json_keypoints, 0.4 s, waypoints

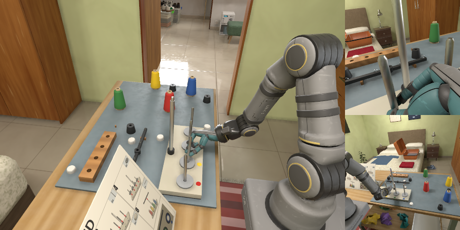R 356 -192 89, 52 58 -62, 74 -67 -1, 2, tips 12 26 105, 14 46 106, 5 37 62. Base. Camera 356 382 662, 9 -80 -59, -99 -13 3
{"arm": {"points": [293.0, -261.1, 164.2, 347.6, -184.0, 89.4, 364.2, -199.1, 89.3], "thumb": [12.4, 26.1, 104.9], "index": [13.8, 45.6, 106.1], "middle": [5.5, 36.5, 62.0]}, "base": [0.0, 0.0, 0.000]}

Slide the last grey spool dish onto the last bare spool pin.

{"arm": {"points": [292.7, -260.4, 237.0, 346.2, -182.1, 162.2, 365.3, -199.6, 162.1], "thumb": [13.2, 23.4, 104.7], "index": [13.0, 52.8, 106.2], "middle": [5.5, 36.5, 62.1]}, "base": [0.0, 0.1, 0.000]}
